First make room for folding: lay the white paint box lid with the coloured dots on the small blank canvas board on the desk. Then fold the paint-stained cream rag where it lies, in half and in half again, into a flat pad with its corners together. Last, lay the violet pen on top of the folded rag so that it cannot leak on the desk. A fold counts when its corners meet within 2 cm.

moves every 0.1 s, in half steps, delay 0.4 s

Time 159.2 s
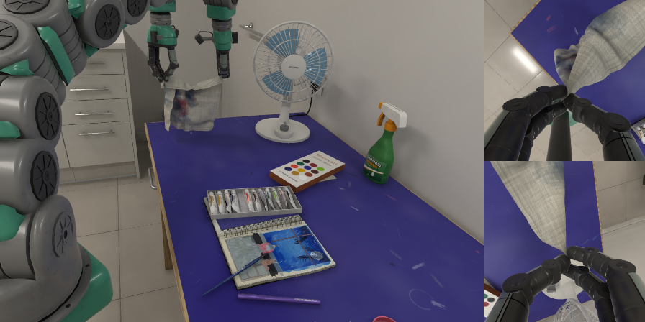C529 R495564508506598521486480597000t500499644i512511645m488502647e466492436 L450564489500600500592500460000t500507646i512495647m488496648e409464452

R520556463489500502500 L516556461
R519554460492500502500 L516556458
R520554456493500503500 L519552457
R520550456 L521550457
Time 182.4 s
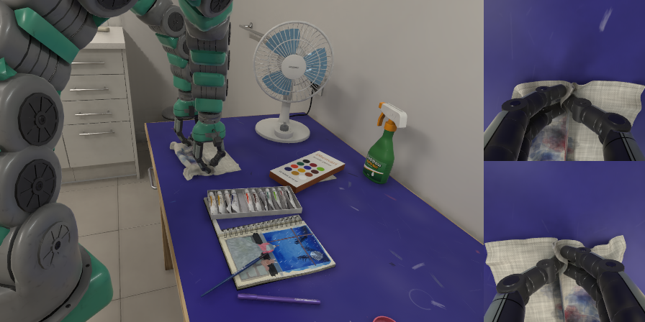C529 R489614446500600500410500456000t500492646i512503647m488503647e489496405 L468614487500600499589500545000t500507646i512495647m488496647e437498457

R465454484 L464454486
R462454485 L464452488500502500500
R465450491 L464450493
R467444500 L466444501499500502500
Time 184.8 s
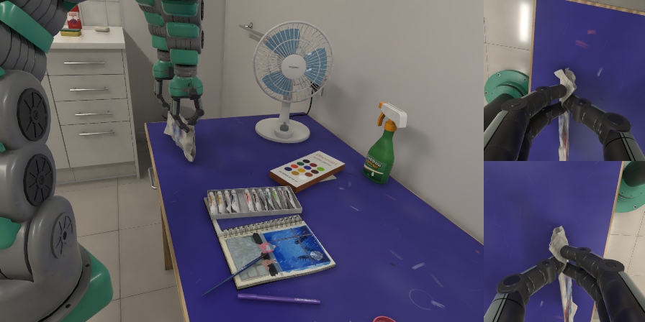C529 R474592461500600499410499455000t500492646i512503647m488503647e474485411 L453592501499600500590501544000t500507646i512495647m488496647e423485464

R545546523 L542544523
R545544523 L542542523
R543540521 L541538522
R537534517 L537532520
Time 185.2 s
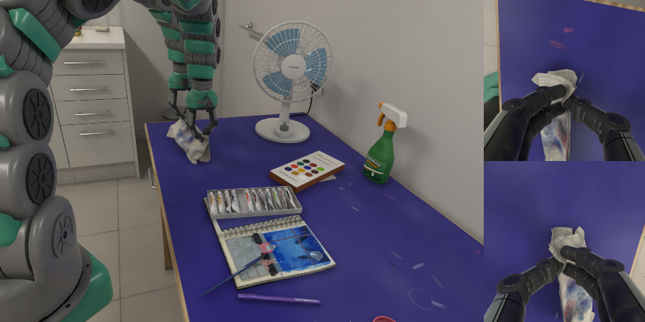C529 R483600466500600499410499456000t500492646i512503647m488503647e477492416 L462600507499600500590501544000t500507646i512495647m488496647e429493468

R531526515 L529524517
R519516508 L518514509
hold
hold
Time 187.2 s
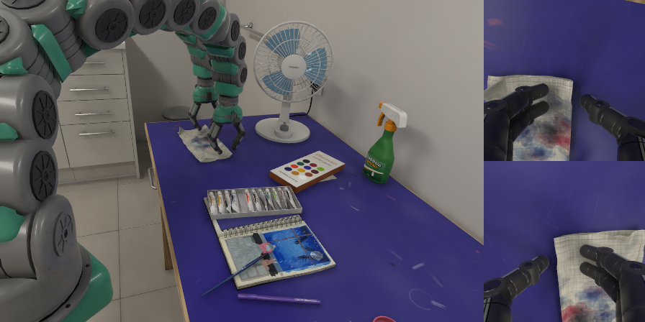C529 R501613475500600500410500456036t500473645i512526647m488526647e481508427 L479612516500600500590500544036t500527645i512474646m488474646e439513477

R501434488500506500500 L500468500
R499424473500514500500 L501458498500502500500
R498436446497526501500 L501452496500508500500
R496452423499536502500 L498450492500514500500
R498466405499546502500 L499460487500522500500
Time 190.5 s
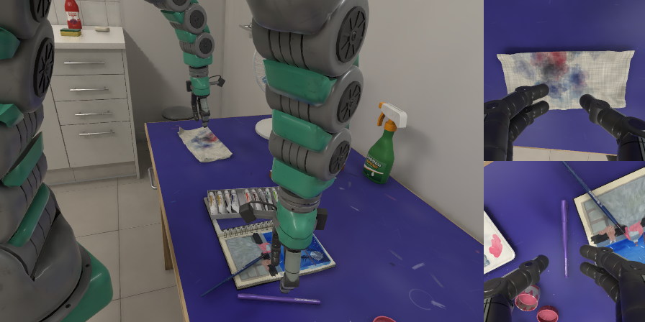C529 R531599340499600500501500600036t500473645i512526647m488526647e509476316 L479597490506600503539500408036t500527645i512474646m488474646e437489454

Rt500467504i500530503m500530503
Rt500462500i500541499m500541499
Rt500469496i500530497m500530497
Rt500482496i500520496m500520496
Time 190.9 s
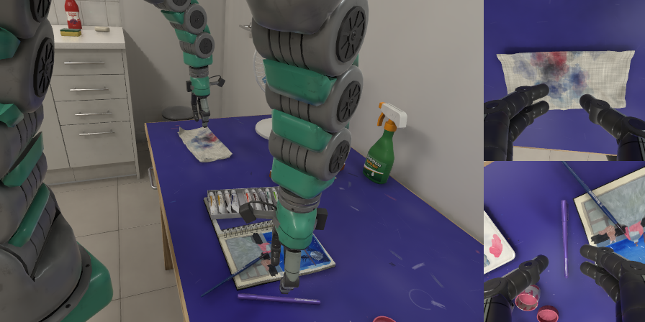C529 R531599340500600500501500600039t500471646i512528647m488528647e509476316 L479597490506600503540500408036t500527645i512474646m488474646e437489454

Rt500491497
hold
Rt500499500i500500499m500500499
Rt500506500i500493500m500494500 L501512498501498498500
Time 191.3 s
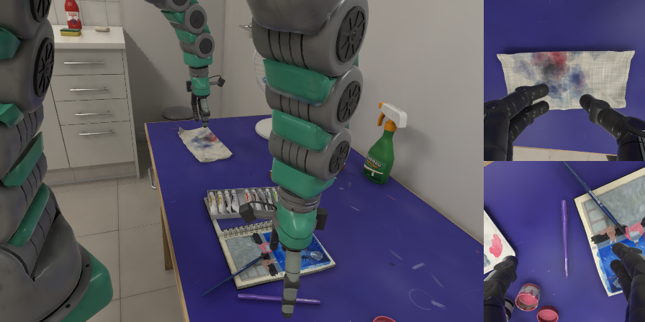C529 R531599340500600500501500600119t500431647i512567648m488567648e509476316 L479597490506600503540500408036t500527645i512474646m488474646e437489454

Rt500512500i500488500m500488500 L504528498505498496500
Rt500511499i500488500m500488500 L507546497506496494500
Rt500509500i500488500m500489500 L507562497507494493500
Rt500507500i500488500m500489500 L502564497506496494500
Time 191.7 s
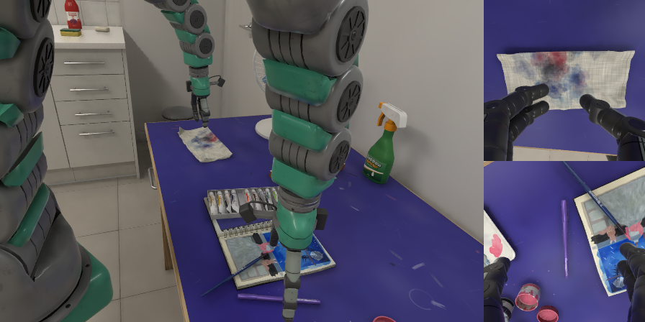C529 R531599340500600500501500600126t500425646i512572646m488572647e509476316 L479597490507600503540500408036t500527645i512474646m488474646e437489454

Rt500506500i500488500m500489500 L499552497
Rt500506500i500488499m500489500 L502534501
Rt500507500i500488494m500489496 L500524500
Rt500508499i500488488m500488491 L500514500
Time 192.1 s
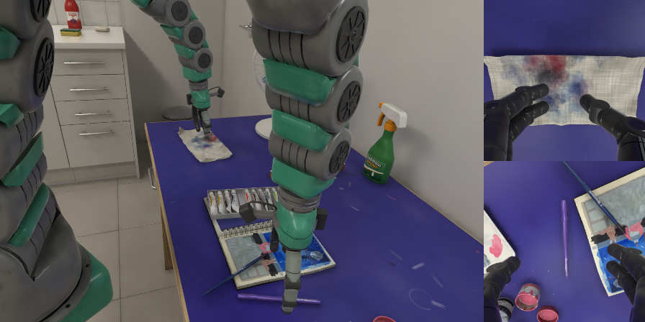C529 R531599340500600500501500600098t500440646i512555647m488556647e509476316 L480610490510599507543502410036t500527645i512474646m488474646e440497454

Rt500509500i500488486m500487486
Rt500509497i500489490m500488488
Rt500509493i500489495m500490493
Rt500509489i500490498m500490497
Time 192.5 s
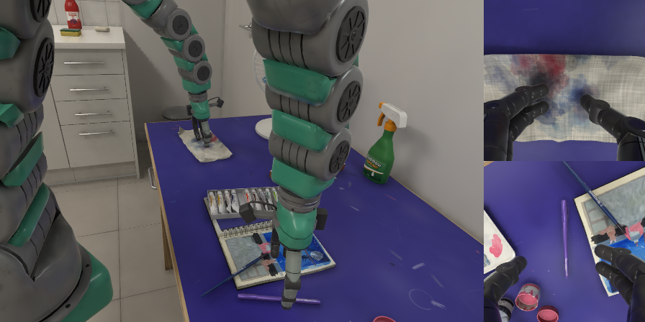C529 R532599340500600500501500600078t500447646i512541643m488543645e509476316 L481615490511599508543503410036t500527645i512474646m488474646e441500454

Rt500511487m500490499
Rt500511490i500495499m500494499 Lm500500501
Rt500509495i500495500m500494500 L498504499t500500501
Rt500507498 L498506499
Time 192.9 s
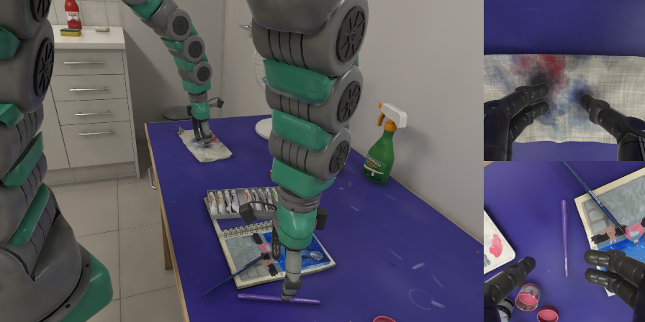C529 R531599340500600500501500600051t500459641i512527631m488528632e509476316 L481615490511599508543503410036t500527645i512474646m488474646e441500454

Rt500505500m500497500 L500506500
Rt500507500
Lt500501500
Rt500505500 Lm500499501
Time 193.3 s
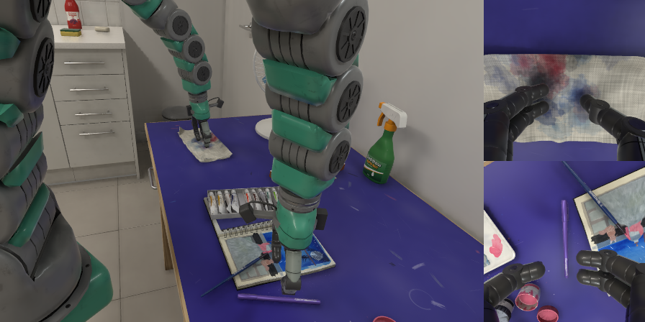C529 R532599340500600500501500600031t500472629i512520630m488520631e509476316 L481615490511599509543503410036t500527646i512474646m488474647e441500454

Rt500500499i500498499m500498499
Rt500499500i500499500m500499500
Rt500501500m500499500 Lt500495500i500493500m500505500
Rt500501500m500501500 Lt500494501i500492500m500504501
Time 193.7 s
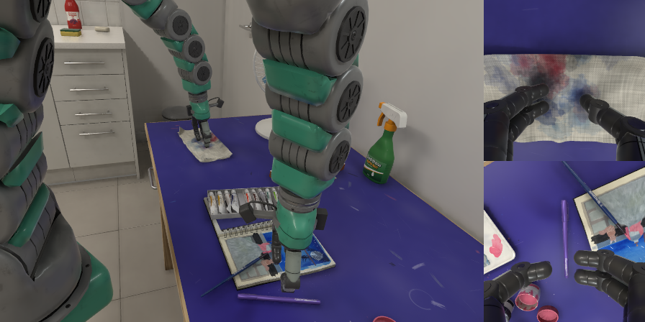C529 R531599340500600500501500600022t500479629i512518631m488518631e509476316 L481615490511599508543503410036t500527646i512474646m488474647e441500454

Rt500502500 Lt500494501i500492500m500504501
Lt500493501i500495500m500504501
Lt500492500m500505501
Lt500491499m500506500
Lt500490498m500506500
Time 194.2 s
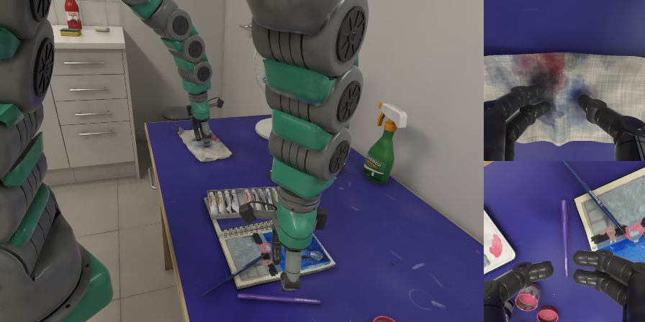C529 R531599340500600500501500600020t500480629i512517630m488517631e509476316 L481615490511599509543503410034t500523646i512468646m488476647e441500454

Lt500492498m500507499
Lm500506500
Lm500506499
Lm500506500
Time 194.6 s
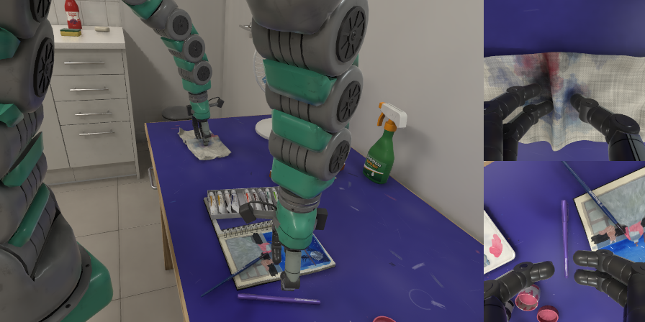C529 R531599340500600500501500600019t500481629i512517630m488518631e509476316 L481615490511599509543503410025t500514646i512465646m488480647e441500454

Lm500506499
Lm500506500
Lm500505499
Lm500503500
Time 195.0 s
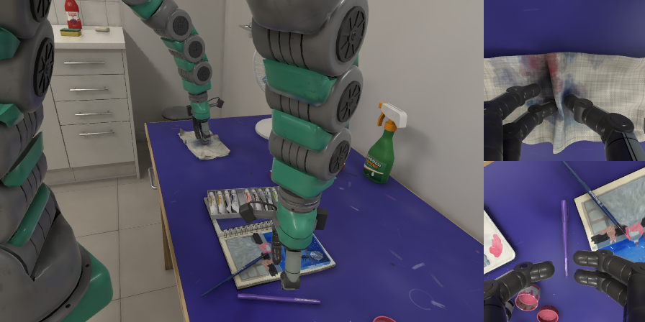C529 R532599340500600500501500600019t500481629i512517630m488518631e509476316 L481615490511599509543503410015t500508645i512465646m488486646e441500454

L499502497500504500500
L499498497502510501500
L499498497502522501500
L500498500503532502500
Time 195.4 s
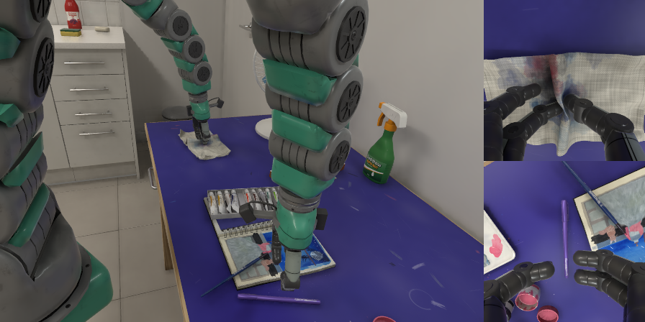C529 R531599340500600500501500600019t500481629i512517630m488518631e509476316 L481615490511599509543503410012t500508645i512465646m488492645e441500454

L500498500503534502500
L501498498503532502500
L499500497503526502500
L499500497502518501500
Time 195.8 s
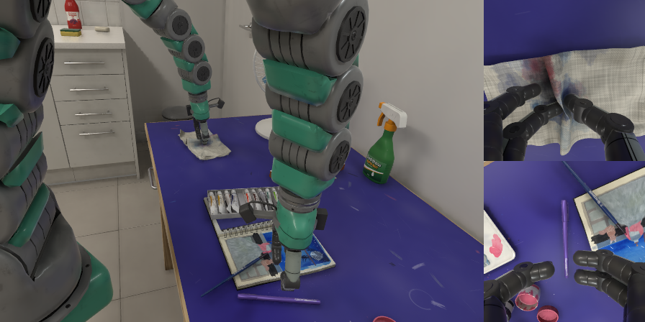C529 R531599340500600500501500600019t500481629i512517630m488518631e509476316 L481615490511599509529505404012t500508645i512465646m488492646e440500454

L500500500
hold
hold
L502486501494504508500
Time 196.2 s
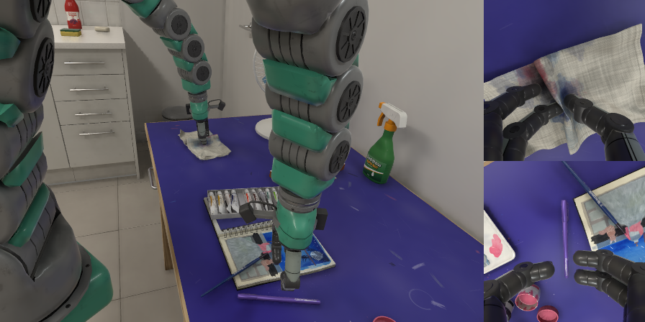C529 R532599340500600500501500600019t500481629i512517630m488518631e509476316 L481615489511599509511507401012t500508645i512465646m488493646e440499455

L502470501490508515500
L502454501489512517500
L498444499491514513500
L502434501494516508500
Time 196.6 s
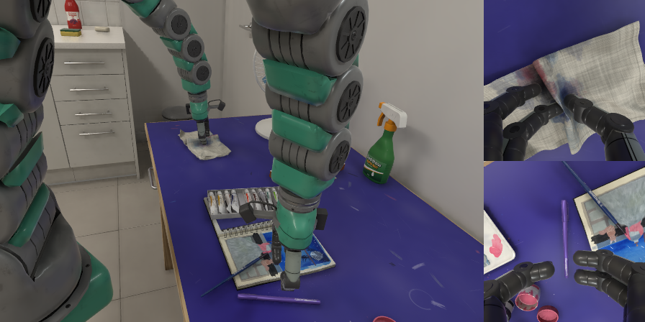C529 R531599340500600500501500600019t500481629i512517630m488518631e509476316 L481614489511599508509507401012t500508645i512465646m488493646e440499455

L498432503497518505500
L492434516497516501500
L482442531498514499500
L474460550500512500500
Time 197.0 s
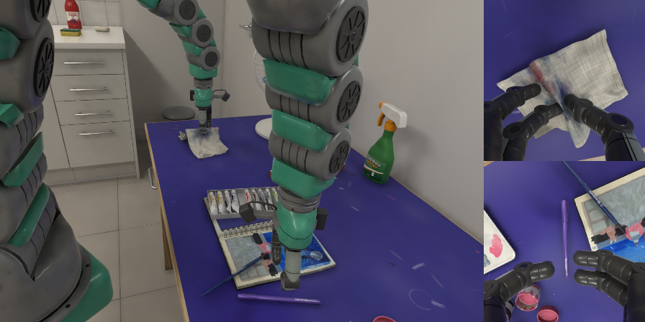C529 R531599340500600500501500600019t500481629i512517630m488518631e509476316 L481603489501600501499501400012t500508645i512465646m488493646e442496456

L466478562500510500500
L462488568499506502500
L461492573500504500500
L464494569502504501500
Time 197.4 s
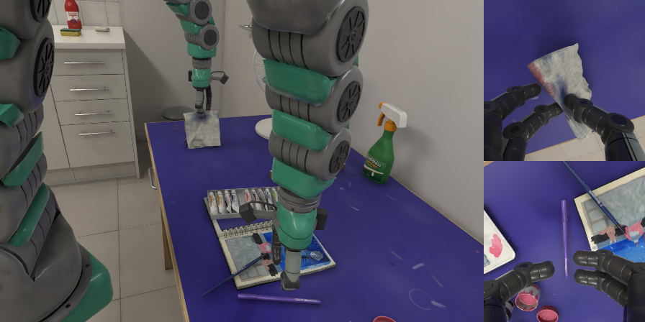C529 R531599340500600500501500600019t500481629i512517630m488518631e509476316 L478590494501600500488500401012t500508645i512465646m488493646e437489457

L464496562502504501500
L472496549500504500500
L480494537
L490496519
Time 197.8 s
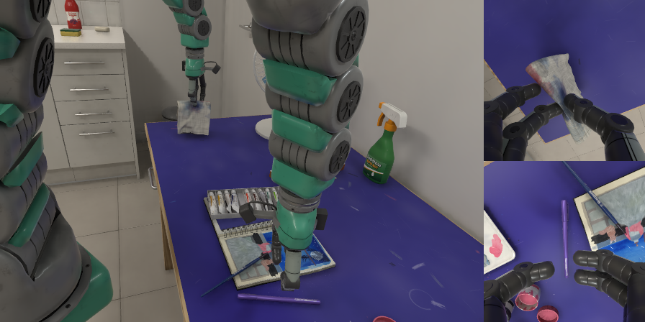C529 R531599340500600500501500600019t500481629i512517630m488518631e509476316 L470588509501600499483500401012t500508645i512465646m488493646e432489467

hold
L500500500
hold
hold
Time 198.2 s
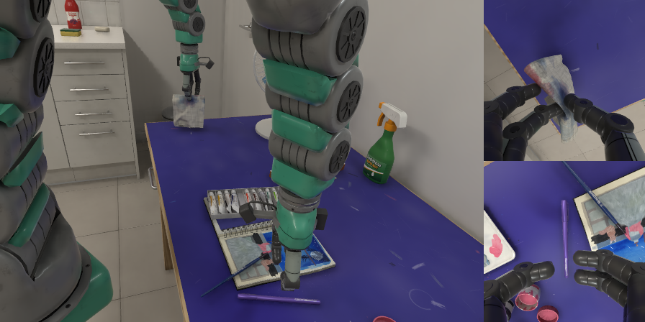C529 R531599340500600500501500600019t500481629i512517630m488518631e509476316 L465587518500600499481499402012t500508645i512465646m488493646e427491474

L507516490
L513534477
L520542463
L526538453
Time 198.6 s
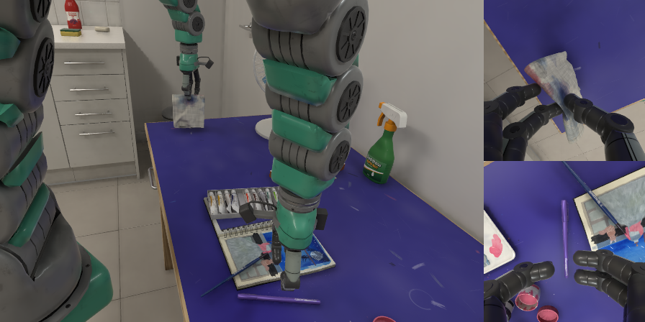C529 R531599340500600500501500600019t500481629i512517630m488518631e509476316 L465587519500600499481500402012t500508645i512465646m488493646e427491475

L531532442
L533528440
L533528440
L531532442
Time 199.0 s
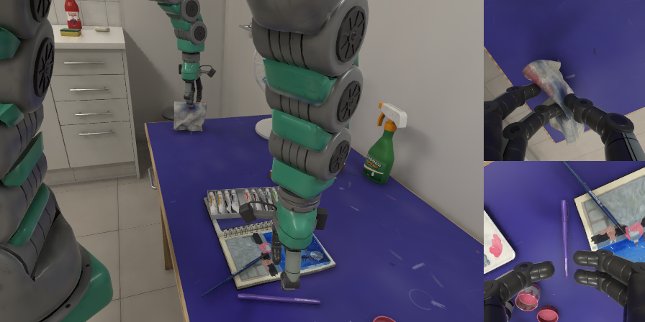C529 R531599340500600500501500600019t500481629i512517630m488518631e509476316 L468594513500600500481500402012t500508645i512465646m488493646e429493473

L530540443
L528544447
L528542451500502500500
L528538454
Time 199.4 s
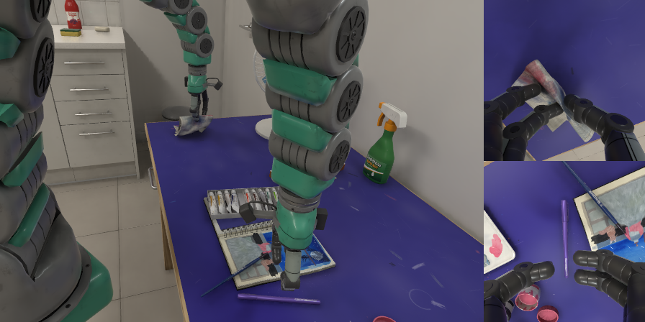C529 R532599340500600500501500600019t500481629i512517630m488518631e509476316 L475600500500600500481500402012t500508645i512465646m488493646e436495465

L526534453
L524528453
L521518457
L520510463
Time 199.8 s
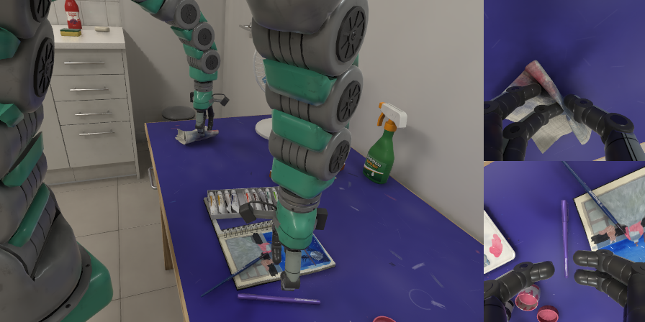C529 R532599340500600500501500600019t500481629i512517630m488518631e509476316 L482610488500600500480500402012t500508645i512465646m488493646e444500457

L512504479
hold
hold
hold
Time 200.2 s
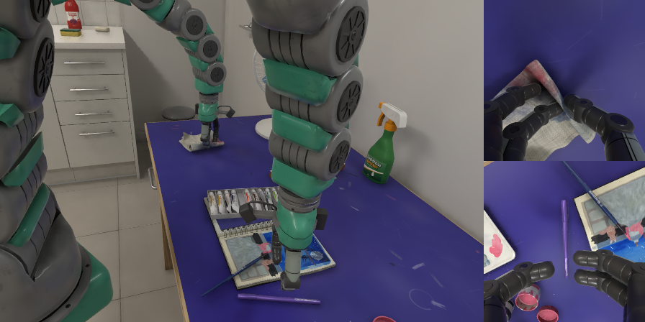C529 R531599340500600500501500600019t500481629i512517630m488518631e509476316 L486614480500600500480500402012t500508645i512465646m488493646e447502452

hold
L502500497t500517501i500514500m500484501
L504500493t500526500i500509500m500475500
L506500492t500523500i500504500m500477500
L504500493t500510500i500499500m500489500
L504500493t500501500
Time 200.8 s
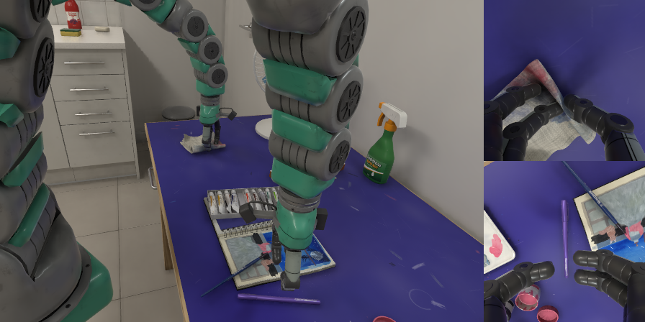C529 R531599340500600500501500600019t500481629i512517630m488518631e509476316 L487614478500600500480500402013t500508645i512465646m488492646e449502450

L504500493m500501500
L506498492
L504498493
hold
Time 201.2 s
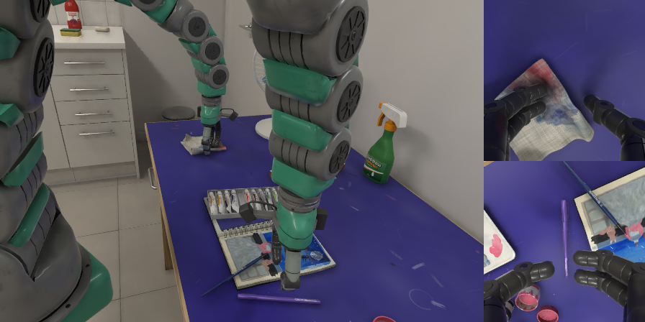C529 R531599340500600500501500600019t500481629i512517630m488518631e509476316 L488614476500600500480500402044t500531645i512471647m488470646e449502449

L501498498
L500482500
L500464500
L497444501500498500500
